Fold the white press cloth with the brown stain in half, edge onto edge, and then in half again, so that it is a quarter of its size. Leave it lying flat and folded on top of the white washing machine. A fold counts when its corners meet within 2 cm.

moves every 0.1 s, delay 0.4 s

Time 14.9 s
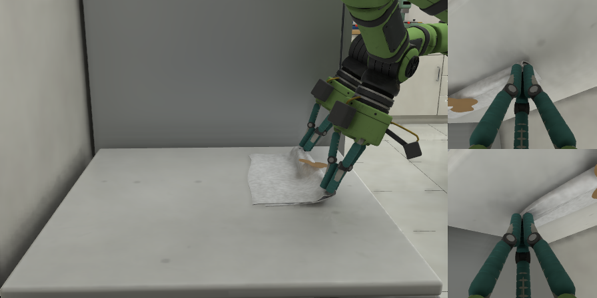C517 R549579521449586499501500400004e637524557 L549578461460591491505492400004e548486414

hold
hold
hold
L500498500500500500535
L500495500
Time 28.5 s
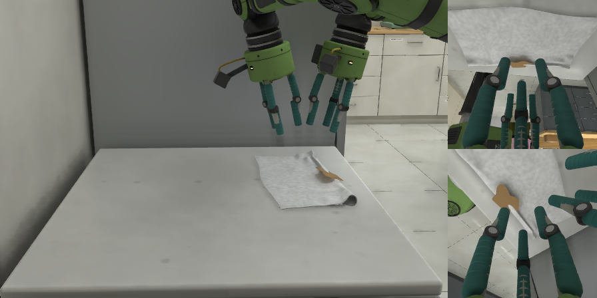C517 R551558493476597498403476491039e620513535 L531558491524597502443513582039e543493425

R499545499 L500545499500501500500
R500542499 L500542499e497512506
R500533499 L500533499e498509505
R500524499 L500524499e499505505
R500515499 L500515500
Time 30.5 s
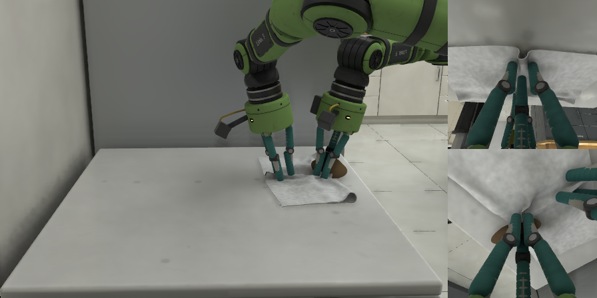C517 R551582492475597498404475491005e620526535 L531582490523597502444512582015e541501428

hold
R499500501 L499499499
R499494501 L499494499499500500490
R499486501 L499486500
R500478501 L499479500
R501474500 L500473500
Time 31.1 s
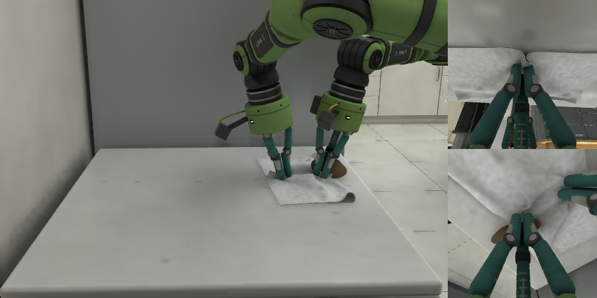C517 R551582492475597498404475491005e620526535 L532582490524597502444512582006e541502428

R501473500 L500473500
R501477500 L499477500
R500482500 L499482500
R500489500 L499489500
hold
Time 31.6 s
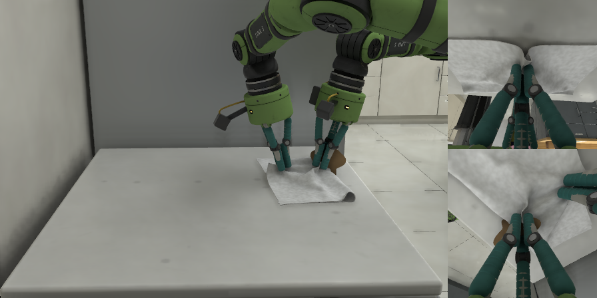C517 R550576492475597498404475492005e620523535 L531576490524597502444513582005e541499427

hold
hold
hold
R501488500 L500487500
R501474500 L500473500
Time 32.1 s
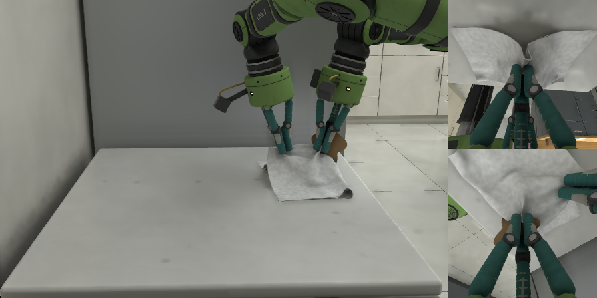C517 R550569492475597498403475492005e620519535 L531569490524597501444513582005e542496426

R501456500 L500455500
R501446500500500499500 L500446500
R502443500500498499500 L502443499500497500500
R505446502500495499500 L505446498500494500500
R512459505500486499500 L513458495500486500500
R519472508500478499500 L522470493500478500500
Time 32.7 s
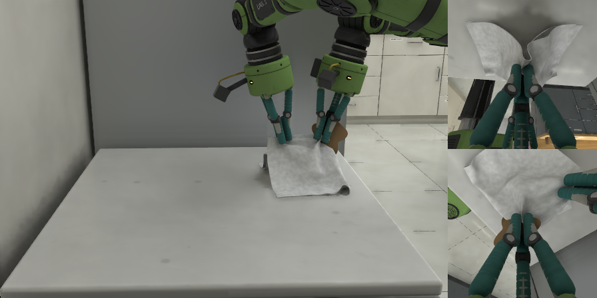C517 R550563492475597498404475492005e620515535 L531562490524597501444513582005e543493425

R525486510500470499500e514502524 L531484491499470500500
R528494511500466499500e515509527 L536493490500465500500
R530500512500464499500e515513527 L540500490500463500500
R530503512501463499500 L543503490500463499500
R530505512501463499500 L546505492500463499500
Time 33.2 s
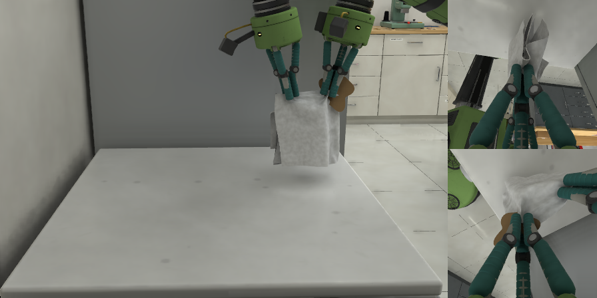C517 R553542493477597495405476479005e622505535 L535542489523597505434512574005e547485421

R530506512501463499500 L548505494500462499500
R530507513500463499500 L550506496499462499500
R530508512500463499500 L551508497499462499500
R530510512500463499500 L552510499499463499500e521474502
R528513511501464499500e513509515 L551514501500464499500e515479509
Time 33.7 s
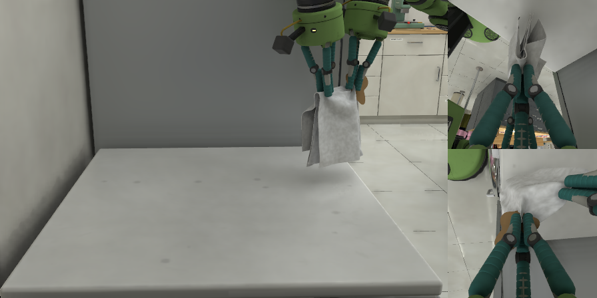C517 R565541498482597485428477435005e629509546 L551541485518597516406512532005e552480407

R524519510500468498500e513506513 L545520502500468498500e506488515
R519526508500475496500e509508509 L536526502500474496500e500495519
R509533506499484494500e502513503 L521533501499483493500e492504519
R499536504499491492500 L506537501499491491500e486512515
R485534503500497491500 L489535500499496490500e479523507
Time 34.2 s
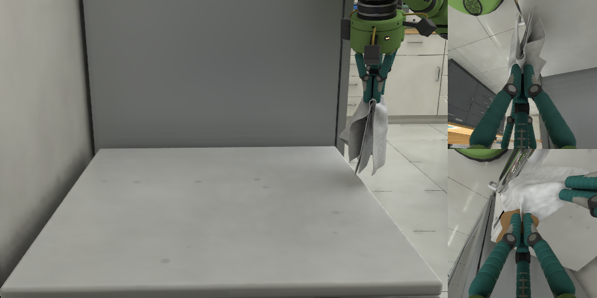C517 R578545503493597478471477407004e635515554 L572545485507597523403512479005e560471405

R473529502500499490500 L475530500499499490500
R464523502501500492500 L465523500499499492500
R459518502501500495500 L459519500499500494500
R456515503 L457516501
R456513504501501501500 L456515501
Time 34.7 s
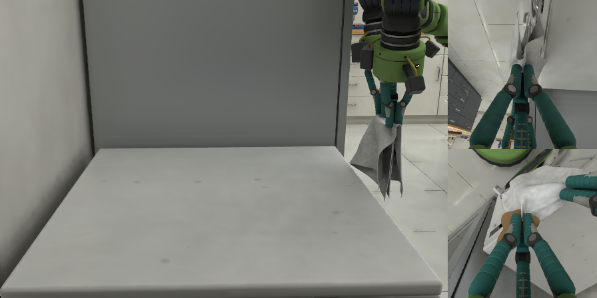C517 R581558505507597476493477403004e635520555 L580557486510597524412520456005e557473412

R455513504501501504500 L456514501
R456513503501501507500 L456515501500500502500
R456514503502500512500 L456515501500500504500
R457514503502500516500 L457516501500500507500
R458515504502500519500 L459516501500499508500
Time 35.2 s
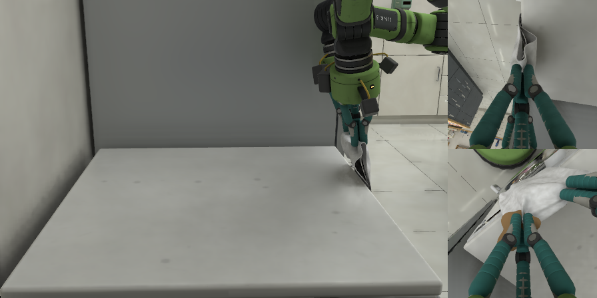C517 R567565506515596476491477403004e623521540 L566565487518596524414527456005e549484409

R460515504502501520500 L460516502500499508500
R463514504501501519500 L464515501500500507500
R467512504501501518500 L466514501500500507500
R470511503501501516500 L470512501500500507500
R473510503502501515500 L473511500500500506500
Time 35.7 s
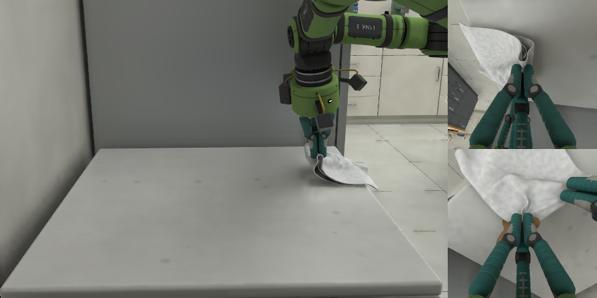C517 R547572507500597477495477403004e617521528 L546571488512596524413522456005e546489410

R477509503502501513500 L478510500500500505500
R481506502501500511500 L481508500500500504500
R487504502 L488506499
R493502502500500504500 L494503499499500502500
hold
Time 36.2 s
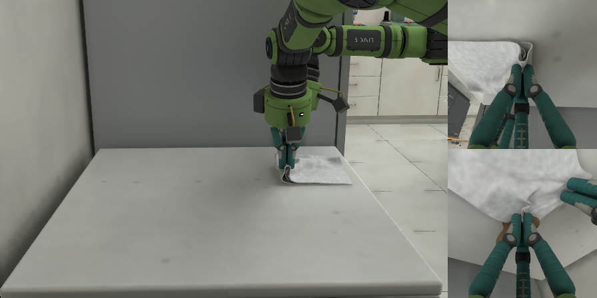C517 R534578507477595478500478403004e617525527 L532577489503597524411514456005e544492413

hold
hold
R498489502500501502500 L499491499500500502500
R495478502500501504500 L496480499500500504500
R492464502501501507500 L493466500500499507500
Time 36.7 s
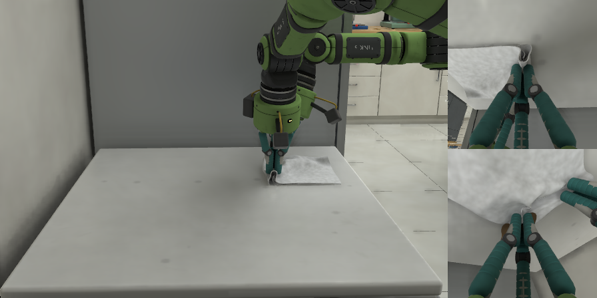C517 R529580508468592479503478402004e617527528 L527579489499597525411510456005e544493414

R490457503501501510500 L491458500500499510500
R486453504501501512500 L487454501501500515500
R481452505500501514500 L483454502501500520500
R476454505501501515500 L479457503501500524500
R473457506501501516500 L476460503501500527500e514479498
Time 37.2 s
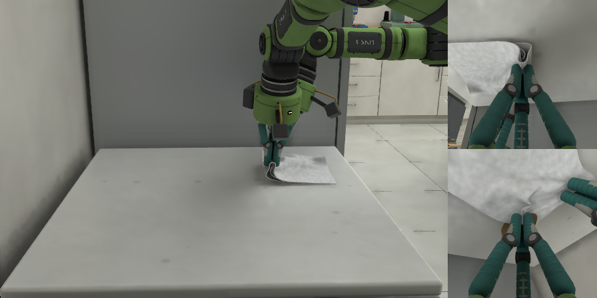C517 R528574508465591479503478402004e618525529 L526574489495597525410507456005e545490413

R471463506502501517500 L474466504501500529500e508489498
R471470507501501516500 L472473504501499530500e501500498
R472478506501501515500 L474481504501499529500e498502502
R476485506501501512500 L478488503501499524500
R484491505501501508500 L486493502501500516500
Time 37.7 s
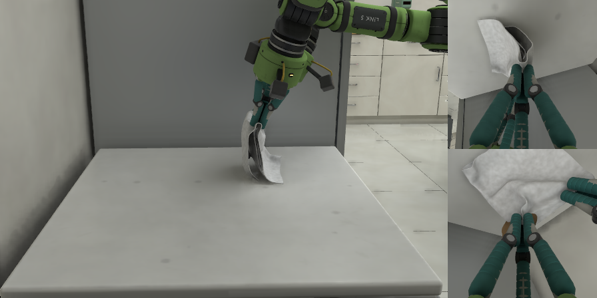C517 R520556509448583480507480402004e618518531 L519555490468591527412482456004e552479410

R492495503
hold
hold
hold
hold
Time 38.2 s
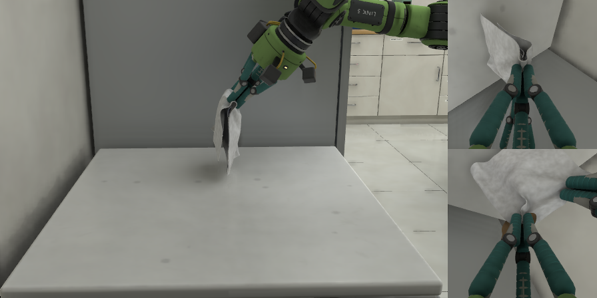C517 R510547511434572481510483402004e617517528 L509546492437573528424452455004e552479411

hold
hold
hold
hold
hold
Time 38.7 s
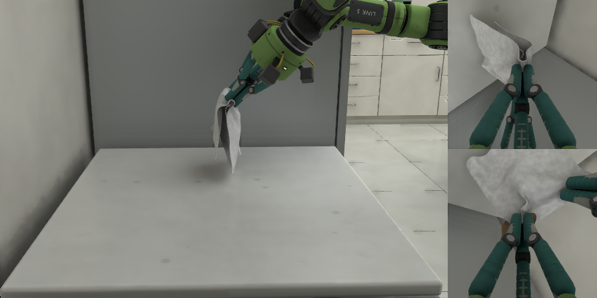C517 R510547511433572481510483402004e617517527 L508546492436571528426450455004e552479411

hold
R501506502 L502508500
R503513502500500498500 L504515499499499497500
R510519501500500494500 L511521499499499493500
R518519501499500491500 L518521498499500490500
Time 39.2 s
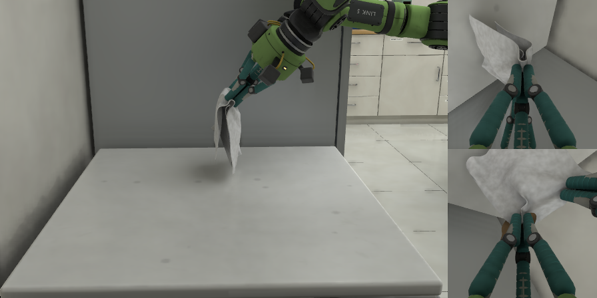C517 R510547511433572481510483402004e617517527 L508546492436571528426450455004e552479411

R527514500499501489500 L527517498499500489500
R533510499499501490500 L534512497499500489500
R537507500500501491500 L538508497499500491500
R539507500500501493500 L539508497499500492500
R538509499500500494500 L539510497499500494500
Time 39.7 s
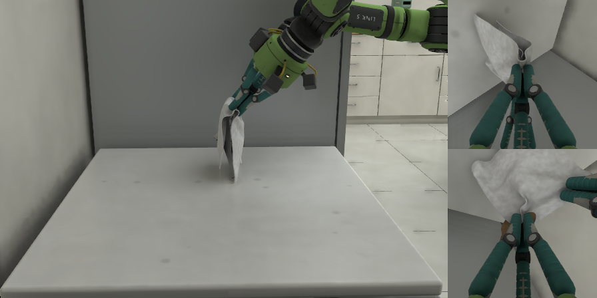C517 R512552511437575480510483402004e617518529 L511551492439575527423454455004e551480412

R538511499499500495500 L538513497499500495500e498503504
R536515499 L537516497499500496500e494509505
R535517500499501497500 L535520497e492511507
R533521499500501497500 L533522497500499497500
R531523500500501497500 L532525497500499497500
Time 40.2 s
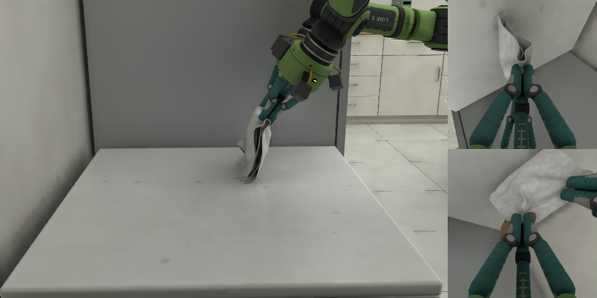C517 R527556510446582481507481402004e624519541 L526555491449581527418463456004e552479412

R530525499500500497500 L531527497499500497500
R529526500 L530528497499500497500
R527527500500500498500 L528529497
R526527500500501498500 L526529497499500497500
R523526499500501498500 L524528497
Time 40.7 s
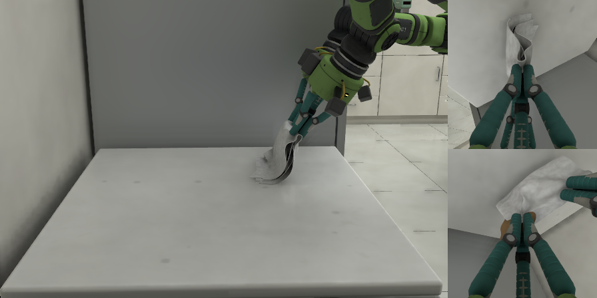C517 R541563509449584480506481402004e632523552 L540563490452583527417467455004e549482416

R521523500500501498500 L522525498499500497500
R517519500 L518520498
R513514500 L514515498
R508508500 L509510498500500499500
hold
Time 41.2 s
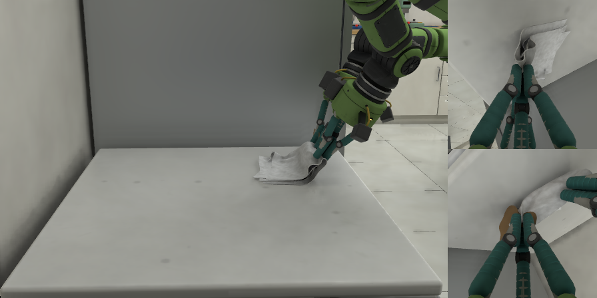C517 R552574509452585480506480402004e639528558 L551574490455585527416469456004e547485425

hold
R500500501
hold
L501501499499500499534
L501499499e498503497
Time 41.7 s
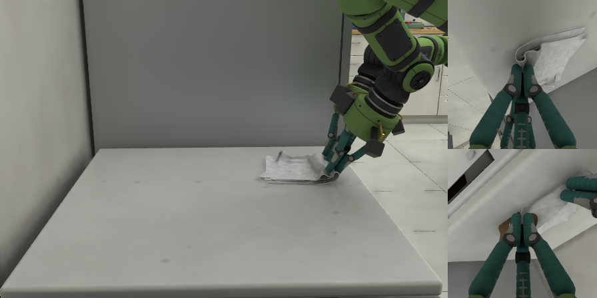C517 R557580508453586480506480402004e642531560 L556580489456585527415470456004e546488431

L501495499e497505493
L500488500e497504488
L499481500500500499500e500498484
L496477504500499495500e502493478
L492478508499499489500
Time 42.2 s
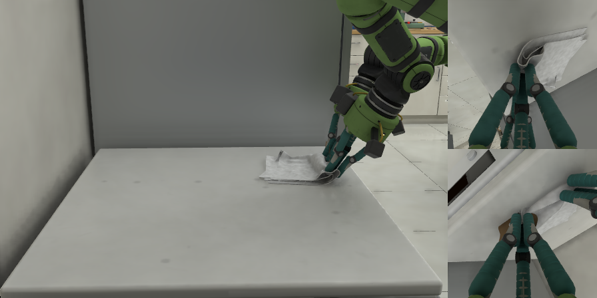C517 R558581509453586480505480402004e642531560 L556580489456586527415470456016e546488431

L486486515499499480500
L480493522499500473500
L475499526499500468500
L474501528499500467500
L477502525499500470500
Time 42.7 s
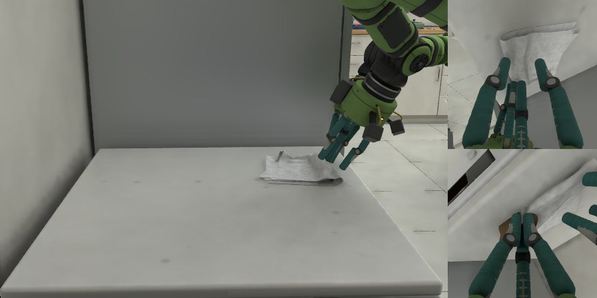C517 R558580509453586480505480402004e642531560 L555573490460588526414474456038e546487424

L482502521500500475500
L489501513500500484500
hold
hold
hold
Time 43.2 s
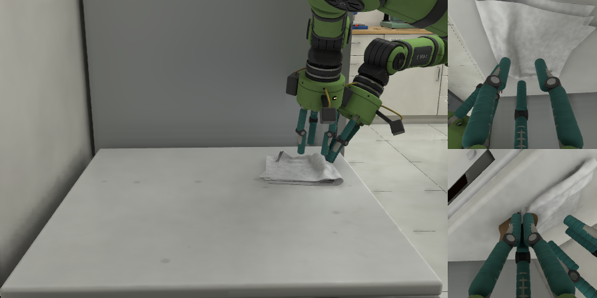C517 R557580509453586480505480402004e642531560 L546571500500597524411511455038e543493420

hold
L500505500500500500474
L499509500e501497503
L499515500e501497505
L498517500e501497506
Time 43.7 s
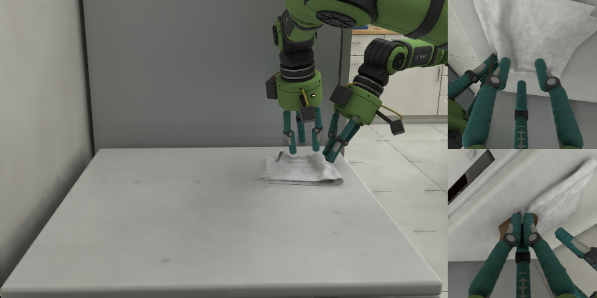C517 R557580508453586480505480402004e642531560 L543571503514596524414523455038e542498422

L499518500
L499518499
L499515500
L498511499
L496506499
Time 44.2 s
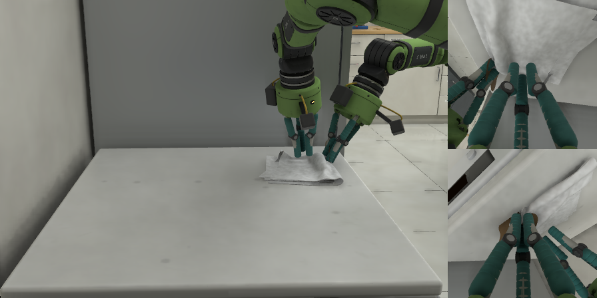C517 R557580508453586480505480402004e642531560 L543574503514596524414523455013e542497424

L494503498
L491502497
L490502497
R500500500500500499500 L491502497
L492501497
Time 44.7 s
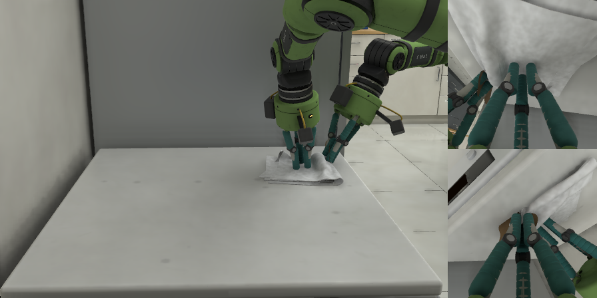C517 R557580509453586480505480402004e642531560 L542581503514596524414523455012e541499425

R500500500
hold
hold
hold
L499496500
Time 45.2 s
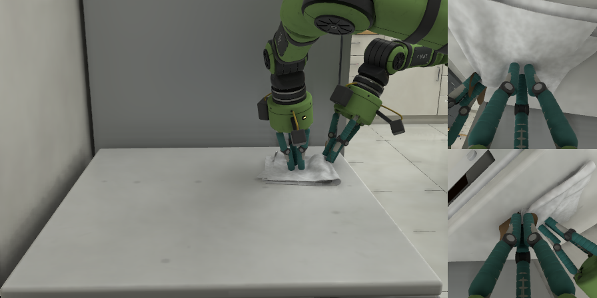C517 R558580508453586480505480402004e642531560 L539581502514596524414524455011e541500424

L499492499500501500500
L496488496501503502500
L493487493501507503500
L488491486500512506500
L484495482500516507500e502494490
L483499480499517508500e502494489
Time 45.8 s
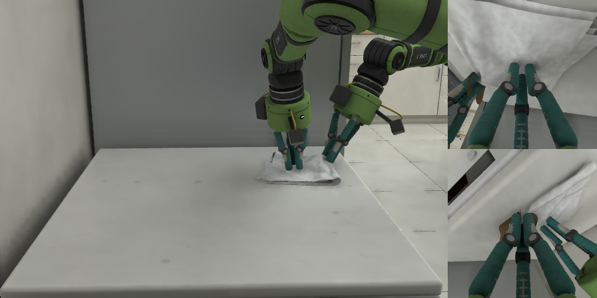C517 R557580508453586480505480402004e642531560 L538581501514596524414523455012e541500424

L485501483500515507500e502496490
L491501489500510505500
L495501494
hold
hold
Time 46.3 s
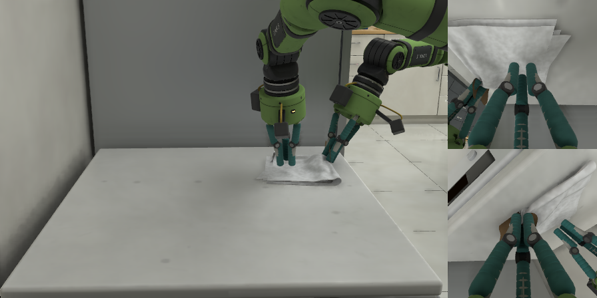C517 R557580508453586480505480402004e642531560 L533577496510597522406517470013e542497419

hold
L500504500499500500540
L501507500499500500540
L501511499500500500540
L501512499500500500540
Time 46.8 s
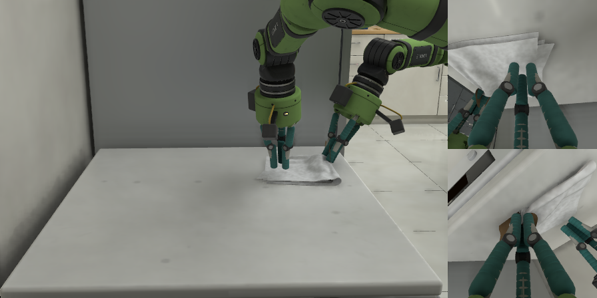C517 R557580508453586480505480402004e642531560 L531577493508597521403512479012e542497417

L500512499
L500510499e499501505
L500506500e500499503
Le500499502
hold
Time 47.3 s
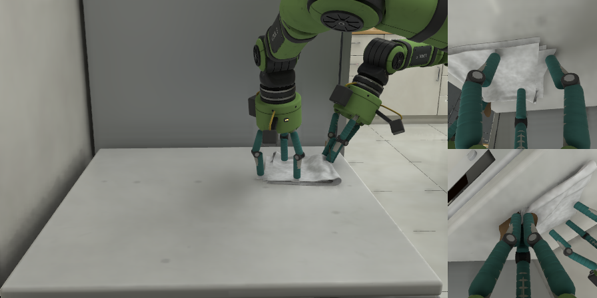C517 R557580508453586480505480402004e642531560 L531581493508597521403512479069e542498418

hold
L499504499500497499490
L499504498500494499500
L499504496500490499500
L499504495500488500497
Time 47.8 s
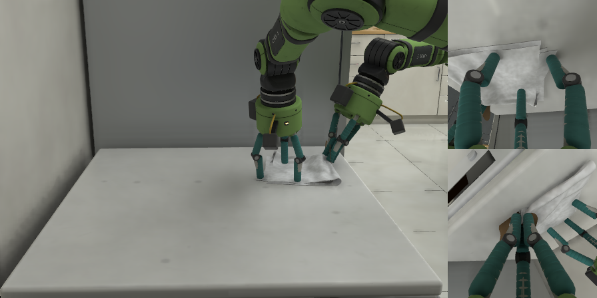C517 R558580508453586480505480402004e642531560 L531582493508598521403512479069e542498419

L499504494500488500500
L498504494500488500500
L499502495500491499500
L499499496500493499500
L499493497
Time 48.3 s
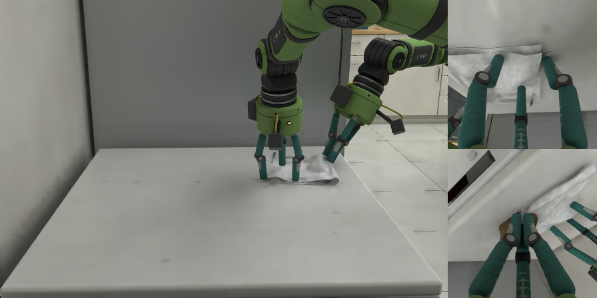C517 R558580508453586480505480402004e642531560 L531581492506598521406512469057e542497418

L499486498
L500481500
L501482500
R500500500 L501488501
hold
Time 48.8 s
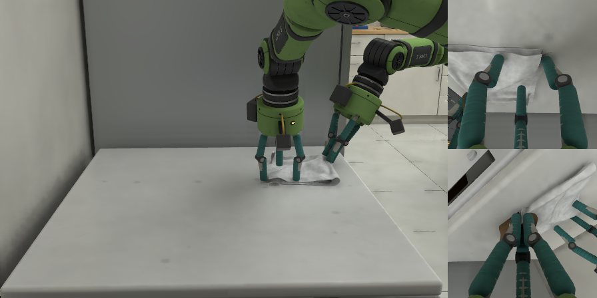C517 R557580508453586480505480402004e642531560 L530580490504597522410513459057e542496416

hold
hold
hold
L499500502499492500482
L497500505498484499500
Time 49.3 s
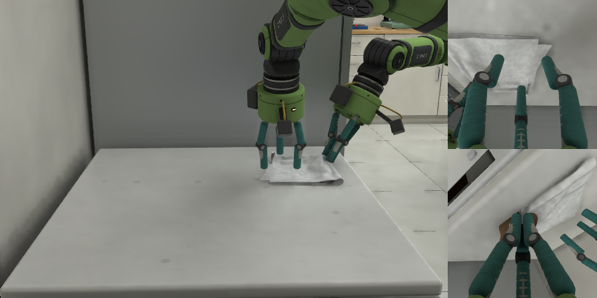C517 R557580508453586480505480402004e642531560 L530575490504597522410513458057e543494414

L495501509497474499500
L494501511497469499500
L493502512497465499500
L493501512497464499500
L493501512498463499500e503494523
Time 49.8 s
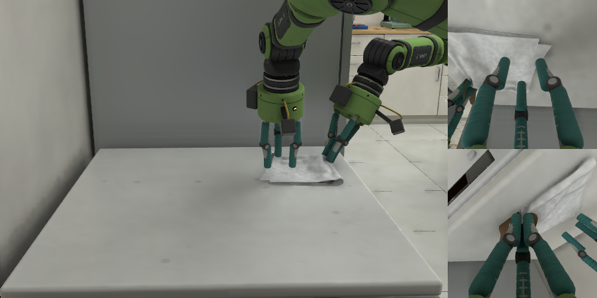C517 R557580508453586480505480402004e642531560 L530575491502598521415513449039e544493415

L493502512498463500500e502498522
L494503512499463501500e500503518
L494504512499465501500e498508516
L495506510500472501500e497510511
L496510507500480501500e497510510
